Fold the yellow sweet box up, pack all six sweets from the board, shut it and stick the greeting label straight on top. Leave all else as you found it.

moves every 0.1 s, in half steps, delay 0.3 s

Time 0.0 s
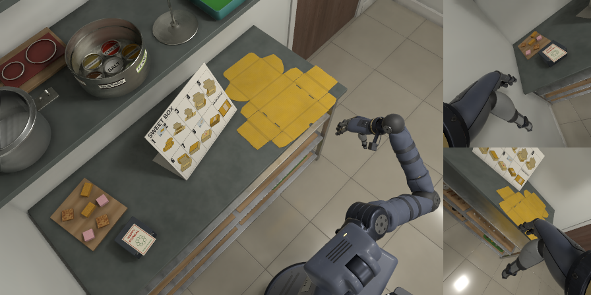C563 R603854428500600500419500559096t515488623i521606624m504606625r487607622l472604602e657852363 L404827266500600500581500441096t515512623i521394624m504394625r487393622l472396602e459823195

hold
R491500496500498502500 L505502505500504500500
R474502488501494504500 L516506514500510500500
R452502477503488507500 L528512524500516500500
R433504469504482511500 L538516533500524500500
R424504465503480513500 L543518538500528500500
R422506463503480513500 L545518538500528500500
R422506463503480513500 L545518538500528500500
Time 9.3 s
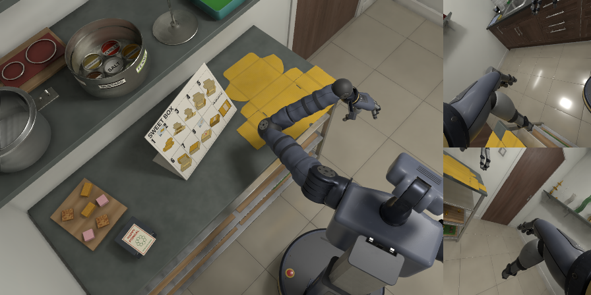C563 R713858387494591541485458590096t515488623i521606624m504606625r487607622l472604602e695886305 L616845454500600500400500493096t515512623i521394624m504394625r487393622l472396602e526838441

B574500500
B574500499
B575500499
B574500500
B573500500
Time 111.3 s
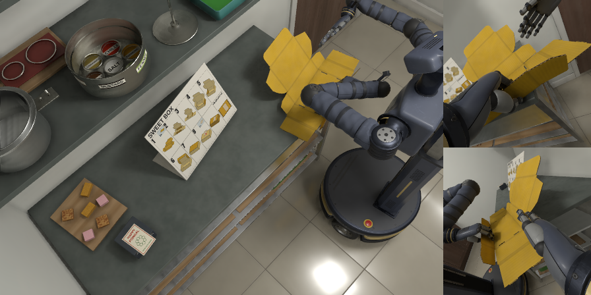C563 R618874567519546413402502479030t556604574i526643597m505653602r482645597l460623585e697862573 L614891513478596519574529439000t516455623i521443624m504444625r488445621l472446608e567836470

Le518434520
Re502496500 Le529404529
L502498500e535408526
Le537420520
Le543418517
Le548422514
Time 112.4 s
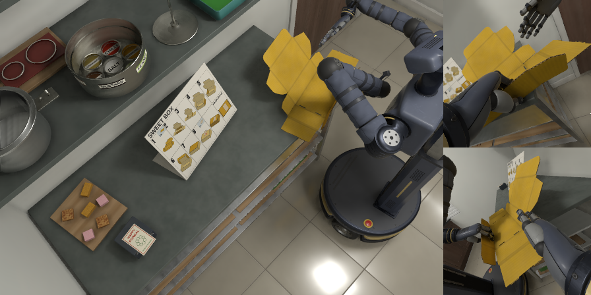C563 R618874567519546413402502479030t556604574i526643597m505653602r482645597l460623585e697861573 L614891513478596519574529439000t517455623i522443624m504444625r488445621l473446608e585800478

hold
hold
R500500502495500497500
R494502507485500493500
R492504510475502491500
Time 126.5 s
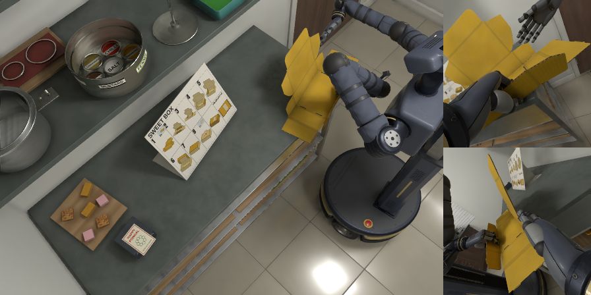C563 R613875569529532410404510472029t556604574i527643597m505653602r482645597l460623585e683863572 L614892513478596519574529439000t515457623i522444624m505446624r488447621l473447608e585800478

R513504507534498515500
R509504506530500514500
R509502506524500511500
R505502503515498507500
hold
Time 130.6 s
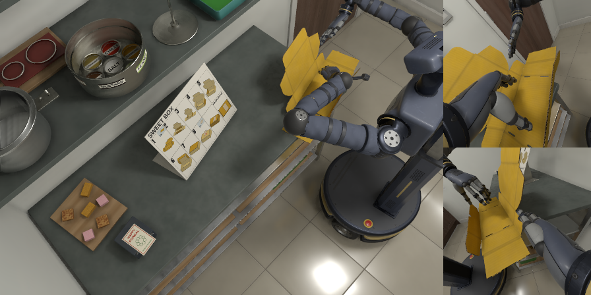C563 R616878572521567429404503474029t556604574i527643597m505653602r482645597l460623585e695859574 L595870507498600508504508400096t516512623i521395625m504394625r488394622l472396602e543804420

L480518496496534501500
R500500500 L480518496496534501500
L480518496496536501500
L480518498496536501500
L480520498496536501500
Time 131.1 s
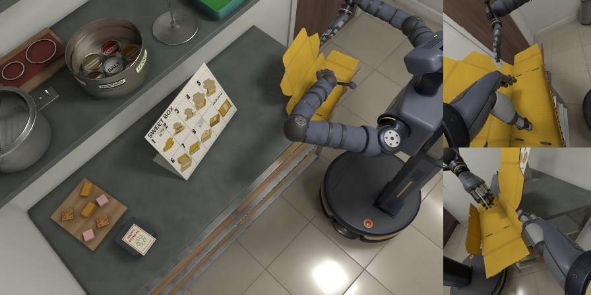C563 R616878572521567429404503474029t556604574i527643597m505653602r482645597l460623585e695859574 L589875506499600504472503404096t516512623i521395625m504394625r488394622l472396602e543804415

L484526497496530499500e493526505
L490538498498516500500
L496548499500506500500
L500554498
L500548500
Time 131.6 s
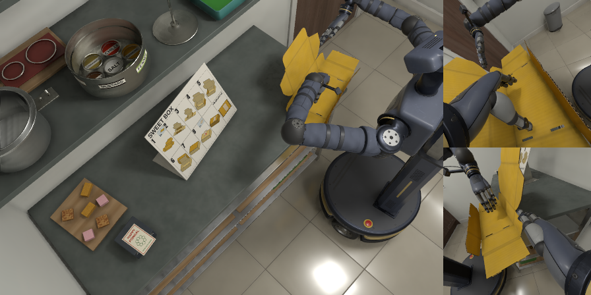C563 R616878572521567429404503473029t556604574i527643597m505653602r482645597l460623585e695858574 L585882505500600500448500415096t516512623i521395625m504394625r488394622l472396602e541810415

L502532500
L502518500
L500512500
L500512498
L498514498498500502500m500499500
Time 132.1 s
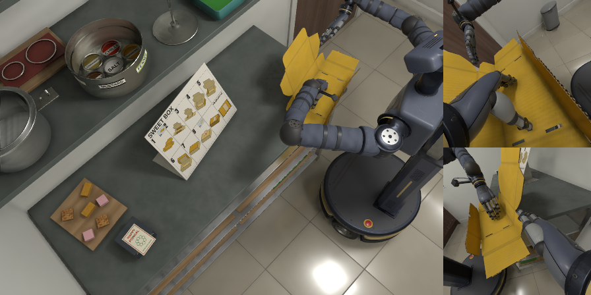C563 R616878572521567429404503473029t556604574i527643597m505653602r482645597l460623585e695858574 L585892505500600501447501415096t516512623i521395625m504394625r488394622l472396602e541815417

hold
hold
L500512498t499501500
hold
hold
Lm499499502
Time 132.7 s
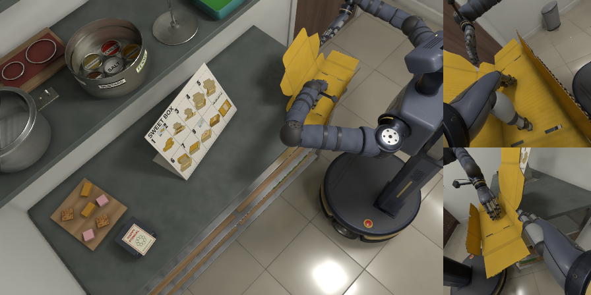C563 R616878572521567429404503473029t556604574i527643597m505653602r482645597l460623585e695858574 L585892505500600502447502415096t515512623i521395625m504394624r488394622l472396602e540816417

R500500502
Rt501498502i501497504m500494507r500499501
Rt499492510i502488511m500456525r501481515l501494506
Rt493485515i502476519m500405509r505427521l506459520
Rt484481516i501474518m501399461r507398484l515422501
Rt480485510m501438441r506420448l516426465
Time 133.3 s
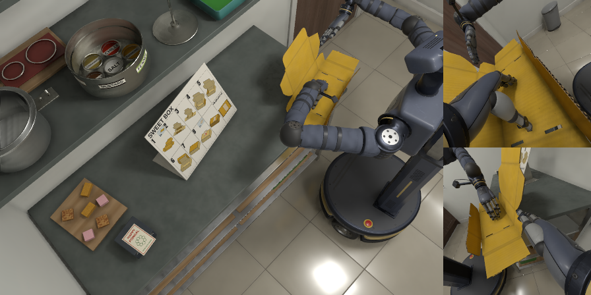C563 R616878572521567429404503473023t556601578i528639602m505639614r482640603l460621587e695858574 L585892505500600503447503415096t515512623i521395625m504394626r488394622l472396602e540816417

Rt486490504i500491505r503467447l505459454 Lm499498500
Rt494497499i500495502l506493468
Rt498497502m500500494l503501492
Rt499497502m500501496r500501495l501501495
R495506505503496507500t499497501m500501497r500502495
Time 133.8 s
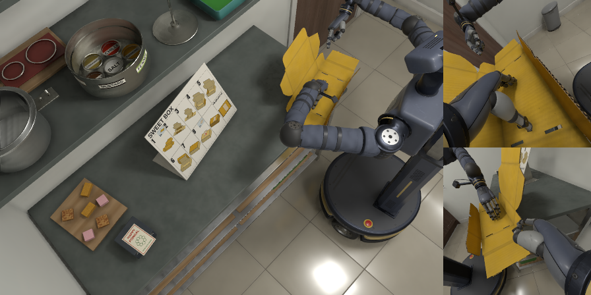C563 R616878572521567429404503474000t534581593i529612621m506539568r490536564l477537559e695858574 L585892505500600503447503415096t515512623i521395625m504394625r488394622l472396602e540816417

R488512508503492513500t500498500
R483520513506488522500 Lm500498501
R478524518508486528500 Lt501500500
R475526519510484531500
R475526519510482531500
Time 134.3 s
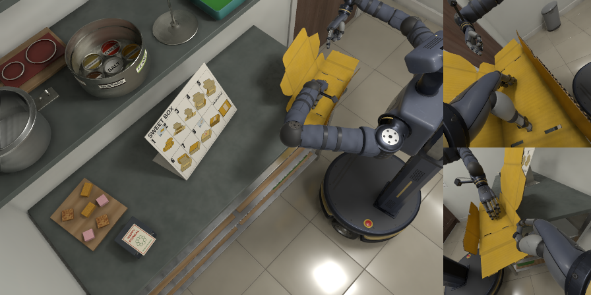C563 R614880574518571432405495468000t533578594i529610621m506540564r490538559l478538554e692860573 L585892505500600503447502415096t515512623i521395625m504394625r488394622l472396602e540816417

R475526519510482531500
R475526519510482531500 Lm499497500
R475526521510482531500 Lt500500499
R475526519509482533500
R475526511509482533500
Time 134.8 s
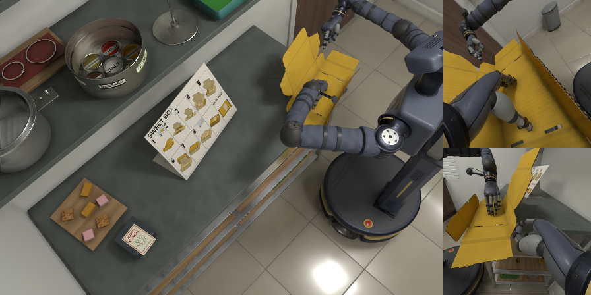C563 R608887579507581441417472452000t533578595i529610621m506540564r490538559l478538554e682862572 L585892505500600503447502415096t515512623i521395625m504394625r488394622l472396602e540816417

R473526500510484531500 Lt501499501
R471524490510484531500 Lt501497502
R470524486510482531500 Lt501495502
R471524484510482531500 Lt500496501m499498501
R471522482510482531500
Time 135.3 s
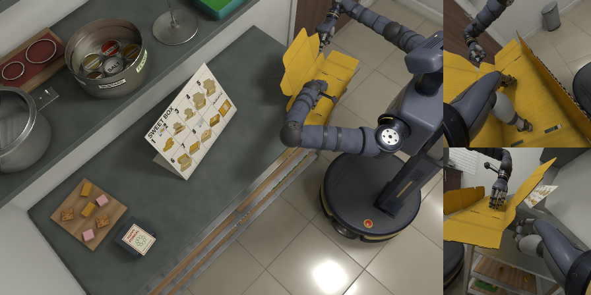C563 R600894581491585449436455437000t533578595i529610621m506540564r490538559l478538554e673863569 L585892505500600503447502415096t515512623i521395625m504393625r488394622l472396602e540816417

R483518482509486526500
R497512483506494520500 Lt500497500
R520502484502502511500
R536492483500508502500e576528506
R543490479498516498500 Le502496511
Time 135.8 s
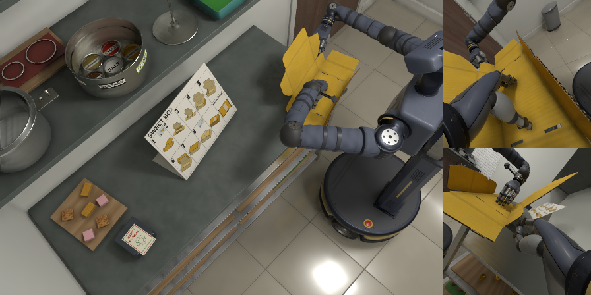C563 R594898576476585454458448426000t533578595i529610621m506540564r490538559l478538554e670867567 L585892505500600503447502415096t515510623i521395625m504393625r488394622l472396602e540816417

R541490472497522497500
R536490467495526497500
R532490464495526495500i501500500 L500514500
R527490459497526495500
R522490456497526497500 Lt501499500
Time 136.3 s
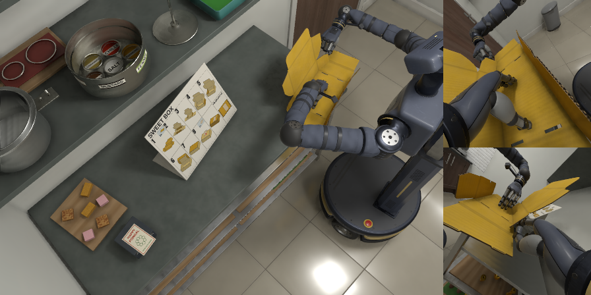C563 R604896569469585458446448434000t533578595i528609622m506540564r490538559l478538554e694874566 L585892505500600503447502415096t515509623i521395625m504394626r488394622l472396602e541816417

R516492452495526497500 Lm499498500
R508494451495526497500
R501498449495526497500i502502499 Lt501498501
R494502450495526497500
R488504452495528497500i501502499e535490491
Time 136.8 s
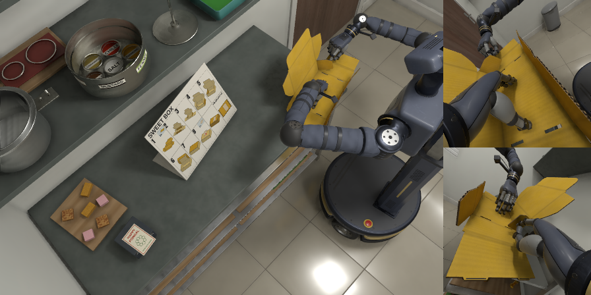C563 R609893555462585464428449453000t533578595i528609622m506540564r490538559l478538554e715874562 L585892505500600503447502415096t516509623i521395625m504394625r488394622l472396602e541816417

R481504455497528497500
R474506460497530497500 Lt500499500
R469508465494530499500
R471508473494526499500i500501500
R475506482496518499500
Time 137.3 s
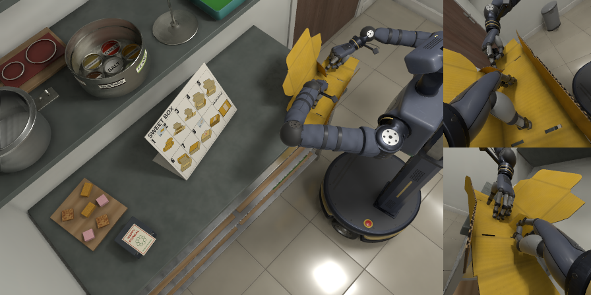C563 R605894544457585471418450474000t533578595i529610621m506540564r490538559l478538554e723872560 L585892505500600502447502415096t515509623i521395625m504394625r488394622l472396602e541816417

R483504492498510500500i500501500e492504500
Lt501499500
hold
R502502502
hold
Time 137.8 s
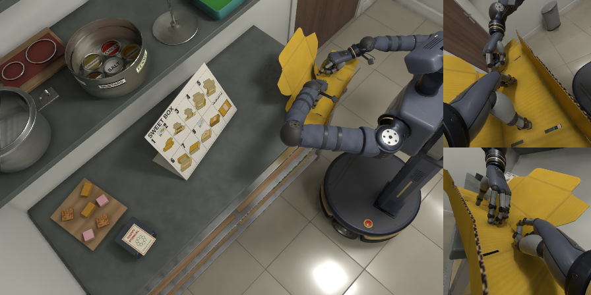C563 R600895540453585475415449487000t533578595i529611621m506540564r490538559l478538554e721873559 L585892505500600502447502415096t515509623i521395625m504393625r488394622l472396602e541815417

Ri499499500 Lt501498501
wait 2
Ri499499501
Lt501499500
Lm499499501
hold
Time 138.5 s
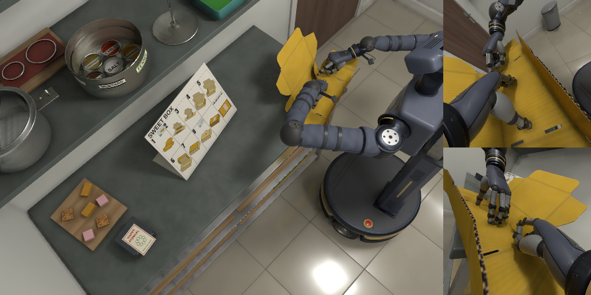C563 R600895540453585475415449487000t533578595i529610621m506540564r490538559l478538554e721873559 L585892505500600502447502415096t516509623i521395625m504393625r488394622l472396602e541815417

Ri500501500
Ri500501499
hold
Ri501501499
Ri500499500
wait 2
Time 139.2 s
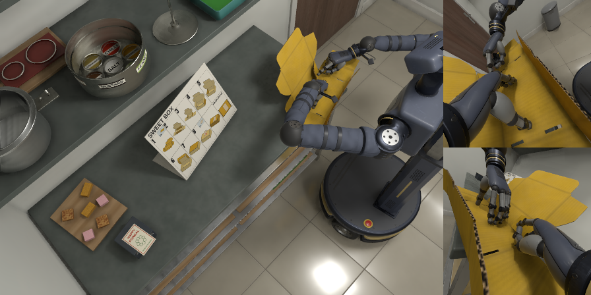C563 R600895540453585475415449487000t533578595i529610621m506540564r490538559l478538554e721873559 L585892505500600503447502415096t516509623i521395625m504394625r488394622l472396602e541816417

hold
Lt500498500m499498501
hold
hold
Lt500498501
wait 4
